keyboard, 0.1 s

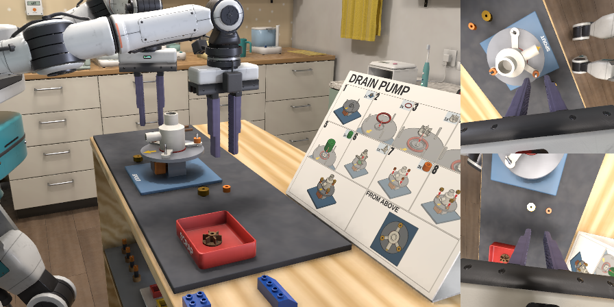R -13 289 887, 0 100 0, 89 0 46, 29. L -189 278 1079, 0 100 0, -100 0 -9, 31. Camera 416, 0 32 95, 100 0 0

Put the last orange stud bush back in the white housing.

R> d1 f5 w7 L> a4 w10 q2
